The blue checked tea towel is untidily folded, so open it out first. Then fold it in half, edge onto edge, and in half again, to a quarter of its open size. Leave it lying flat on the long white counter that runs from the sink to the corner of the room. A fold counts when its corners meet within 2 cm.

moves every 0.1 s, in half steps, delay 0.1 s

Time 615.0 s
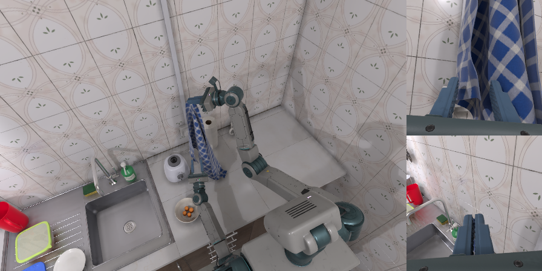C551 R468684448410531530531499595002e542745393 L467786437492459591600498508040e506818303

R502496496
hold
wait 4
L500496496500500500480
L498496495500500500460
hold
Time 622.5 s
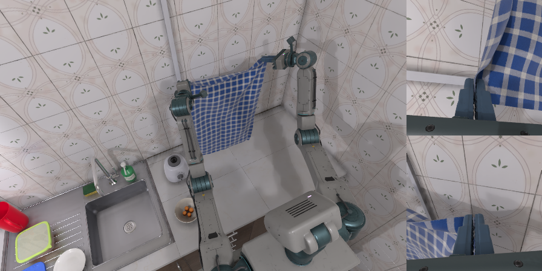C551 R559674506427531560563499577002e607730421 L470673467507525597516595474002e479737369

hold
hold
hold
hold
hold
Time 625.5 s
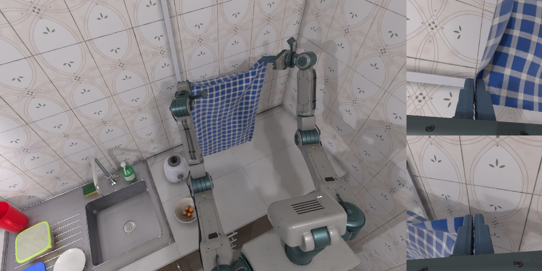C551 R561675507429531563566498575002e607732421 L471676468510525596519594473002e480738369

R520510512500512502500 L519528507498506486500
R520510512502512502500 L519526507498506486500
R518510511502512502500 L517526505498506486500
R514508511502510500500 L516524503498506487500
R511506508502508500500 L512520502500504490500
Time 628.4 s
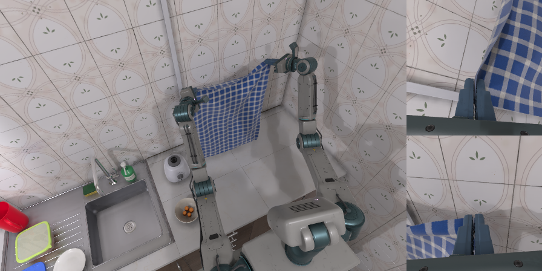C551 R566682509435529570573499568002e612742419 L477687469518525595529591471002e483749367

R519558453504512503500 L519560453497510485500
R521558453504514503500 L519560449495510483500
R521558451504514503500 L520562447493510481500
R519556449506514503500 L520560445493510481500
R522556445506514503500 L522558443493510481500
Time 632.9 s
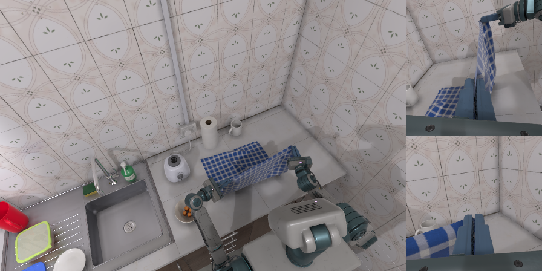C551 R600766436497504600600499503002e665807330 L513771393582514556550532419002e502819300

E500527
hold
hold
hold
hold
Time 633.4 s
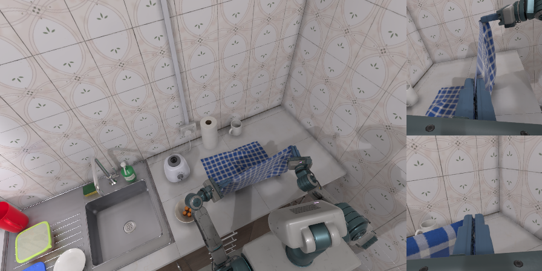C551 R600766436497504600600499503002e665807330 L513771393582514556550532419002e502819300

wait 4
R498502498 L496510497500500502500
R496508497496500499500 L494524499497500504500
R494520501494498499500 L489542502497500508500
R491528505490494498500 L487554506494498509500
R488538512486490498500 L484558511494496511500
R486544520483486495500 L482556519494492513500
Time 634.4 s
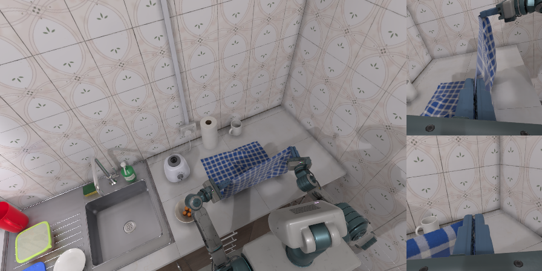C551 R599769436495507600600499505002e665807329 L512777394581518556549532419002e501820298

R483550525479484494500 L479552529496490513500
R482554531477482494500 L475548538496490513500
R479556537476482496500 L471544548496490513500
R474556542476482496500 L468542555496490513500
R472558546476482496500 L465540559495490515500
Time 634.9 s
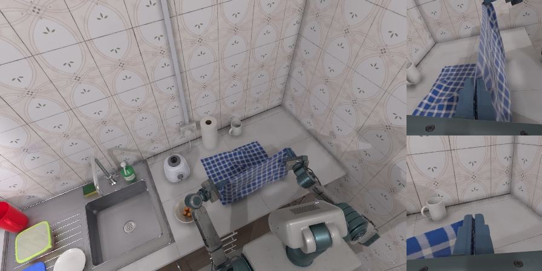C551 R596780442485521597599497516002e667804335 L508787401575527560551534421002e500819299

R471558550477480494500 L465540563495490515500
R470558554477480494500 L464538565495488515500
R472558556477480494500 L464538567496488513500
R472556554476482496500 L464536567496488513500
R473556552476482496500 L464536565496488513500
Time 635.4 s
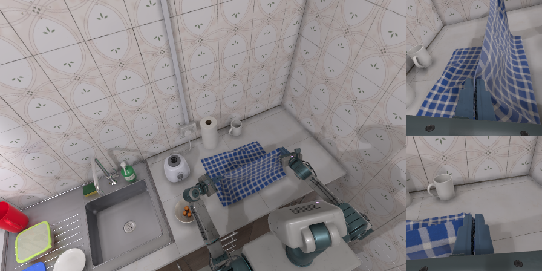C551 R590793454474538589595497530002e662806343 L500796415567537564553536423002e498817307

R471554550478482496500 L465538563496490513500
R471552548479480494500 L465540559496490513500
R474550544481480493500 L468542557495488515500
R474550542481480491500 L470542554495486515500
R476552543483480491500 L470542554493484515500
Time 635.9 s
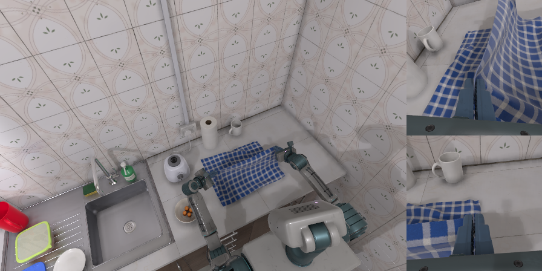C551 R585804463465551579591498542002e654808351 L494805427559545567555539426002e496814313

R476550543485480491500 L473542552494484513500
R476548543486480489500 L472542554494484513500
R476548543486480489500 L472546554494484513500
R477548541486480489500 L472546554493484515500
R477548541486480489500 L472546554493484515500
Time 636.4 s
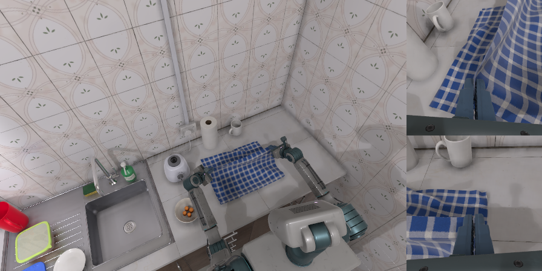C551 R581813471460560569585497553002e644809359 L489813437549552570558540429002e496811319

R479546541486480489500 L474546554493484515500
R480546543486480489500 L474544554495484515500
R480546543486480489500 L474548552494484513500
R481546541486480489500 L475548550496484513500
R481546541486482489500 L475550550494482513500
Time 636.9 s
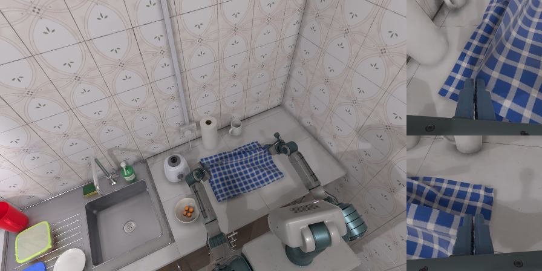C551 R576824481456570556576497565002e634807368 L483824449535560572562543434002e496807326

R481546541486482489500 L475550550493482515500
R482546542486480489500 L475548550493484515500
R482544542486480489500 L475546550493484515500
R486538534488482490500 L478540543496486513500
R487528526491488492500 L482530533496488509500
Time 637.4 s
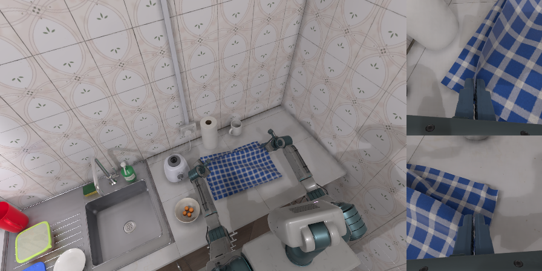C551 R573833488454577544568498574002e624803379 L479833458523566572564546438002e495802333

R491516515495492495500 L489518518
L493506507499496504500
hold
hold
hold
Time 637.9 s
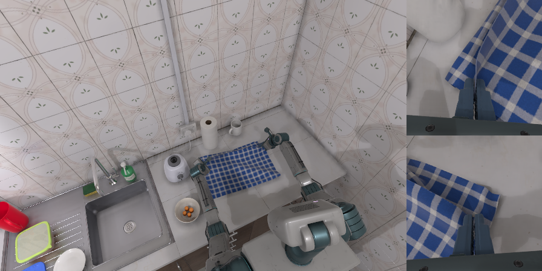C551 R572836491454580539564499577002e621801383 L477836462518567572565547440002e495800335

hold
hold
R506484487504502501500 L503486484502502498500
R512470476506506503500 L510472469505506495500
R520448457509510508500 L519452449508510491500
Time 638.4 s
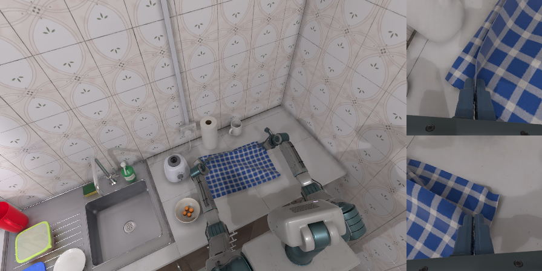C551 R573834490454579541566498576002e622802381 L478835460520566572564547440002e495802334

R524432443512514510500 L528434434510514488500
R526420434516516513500 L532424424511516486500
R526414432518516513500 L534418423511518486500
R522412433518516515500 L534418425511518486500
R519410436516516515500 L533416429513520484500
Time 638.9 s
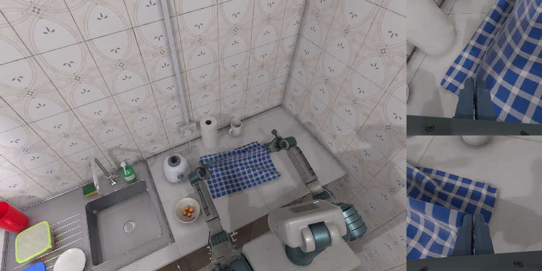C551 R577821479453571553573497569002e637806370 L484822448531560574562546437002e498808324

R518408442516518515500 L530414434513520484500
R517408450516518515500 L527410442513520484500
R513406462516518515500 L523406451513520484500
R509404473518516515500 L519404459513518486500
R507402485516514513500 L516404468512514488500
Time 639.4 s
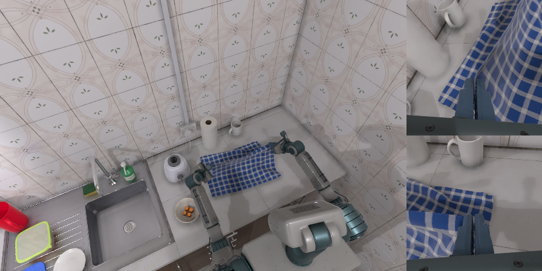C551 R581804471454560565581498559002e650804363 L489805437545550574559545433002e498811319

R504400491516510511500 L510404475514510492500
R503396496514508511500 L508402479513506496500
R500392498515506509500 L507400483514504498500
R500390498515506509500 L507396483516502501500
R501388496515504509500 L505396485516500501500
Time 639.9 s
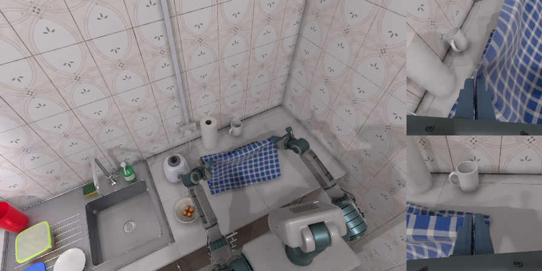C551 R582785470454551573584498554002e656799366 L491787434550542576557550435002e496810322

R501386496515504509500 L505394485516500503500
R499386496515504509500 L504394487514500502500
R500386498515504509500 L506392489514500502500
R500386498515504509500 L506394491514500500500
R502388498515504509500 L505394493516500501500
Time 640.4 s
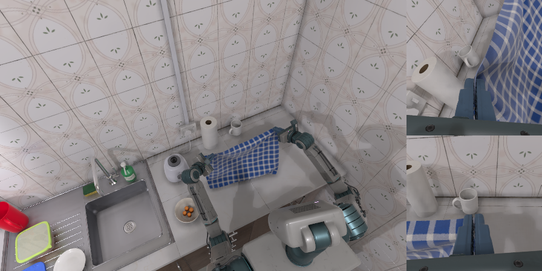C551 R582763470453541579586499552002e659793373 L493767432549536579556556440002e496806327

R501388496515504509500 L503396492516498501500
R503390496513502508500 L503398494515498505500
R502394498511500506500 L500402498513498506500
R501400504508498503500 L497404506513496508500
R498404514506496503500 L491408515512494512500
